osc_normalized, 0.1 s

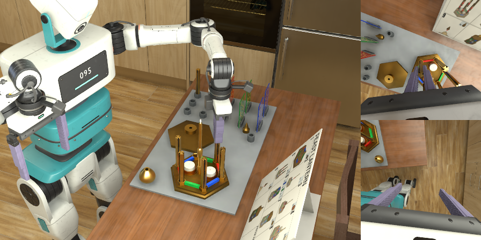R 274 -291 1167, 0 0 -100, 0 -100 0, 128. L 511 195 1024, 0 0 -100, 68 -73 -1, 15. Base. Camera 1096 -835 1997, -46 65 -61, 82 57 -1

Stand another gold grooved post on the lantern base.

[0.000, 0.000, 0.000, 0.000, 0.000, 0.000, -1.00, 0.001, 0.003, -0.009, 0.000, 0.000, 0.000, 1.00, 0.000, 0.000, 0.000]
